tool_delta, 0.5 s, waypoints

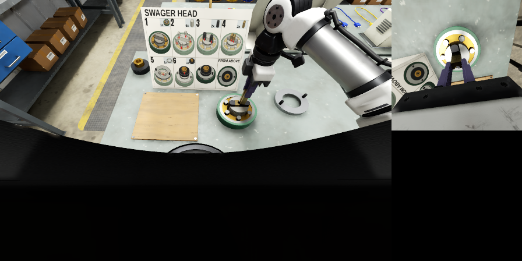R 186 352 338, 0 100 0, -4 0 -100, 23. Base. Head 0 63. Camera 484, 0 89 45, 100 0 0

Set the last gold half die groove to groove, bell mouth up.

R500499508500500499477 B500500500
